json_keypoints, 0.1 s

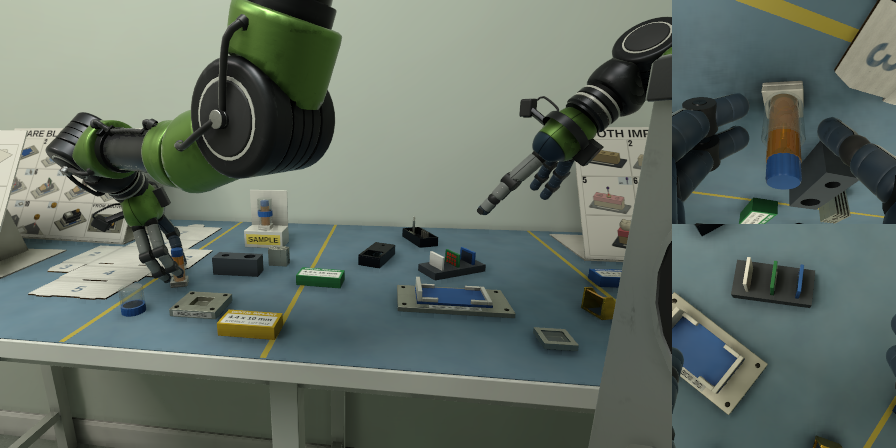R 405 5 164, 50 30 -81, 63 -77 10, 126, tips 0 -75 146, 12 74 147, -12 74 147. L 387 575 37, 10 -34 -94, 98 21 2, 43, tips 0 30 145, 12 -30 146, -12 -30 146. Camera -231 228 279, 96 10 -25, 10 -100 0
{"right": {"points": [345.8, -31.1, 262.1, 359.3, 61.4, 157.3, 451.4, -51.1, 171.6], "thumb": [0.0, -74.8, 145.6], "index": [11.5, 73.6, 146.7], "middle": [-11.5, 73.6, 146.7]}, "left": {"points": [375.2, 614.9, 149.9, 417.4, 581.2, 38.2, 355.9, 568.1, 36.7], "thumb": [0.0, 30.3, 145.0], "index": [11.5, -29.9, 146.3], "middle": [-11.5, -29.6, 146.3]}}

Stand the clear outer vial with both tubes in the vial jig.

{"right": {"points": [345.8, -31.1, 262.1, 359.3, 61.5, 157.3, 451.4, -51.0, 171.6]}, "left": {"points": [379.9, 589.8, 157.3, 418.4, 577.0, 40.0, 355.8, 569.5, 37.2], "thumb": [0.0, 29.6, 144.9], "index": [11.5, -29.8, 146.4], "middle": [-11.5, -29.7, 146.3]}}
